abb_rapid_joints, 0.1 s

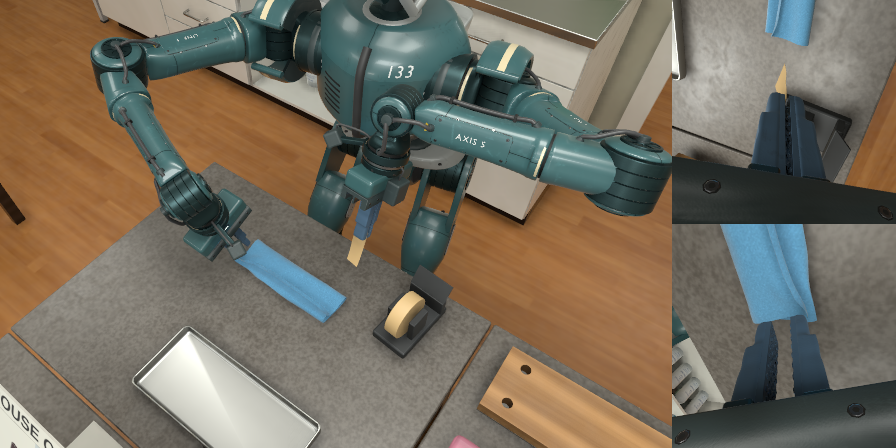R joints 98 33 -103 96 115 -87 -20, 407 -112 65, -33 7 -94, 93 -16 -33, 12. L joints 117 43 -92 132 97 -85 -13, 357 113 187, 33 -6 -94, -92 21 -33, 1. Torso joints 295. Base. Camera 848 338 877, -55 -30 -78, -47 88 -1
T_ROB_R: MoveAbsJ [98.4,32.6,-102.7,96.1,115.0,-87.0,-19.6], vmax, fine, tool0;
T_ROB_R: g_MoveTo 11.8;
T_ROB_L: MoveAbsJ [116.8,43.1,-91.5,132.3,96.8,-85.4,-13.2], vmax, fine, tool0;
T_ROB_L: g_MoveTo 1.4;
Set_torso [294.8];
Set_base [0.0,0.0,0.0];

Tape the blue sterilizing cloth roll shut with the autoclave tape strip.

T_ROB_L: MoveAbsJ [115.2,32.4,-93.8,132.0,83.5,-82.2,-0.8], vmax, fine, tool0;
T_ROB_L: g_MoveTo 0.0;
Set_base [-0.1,0.0,0.0];
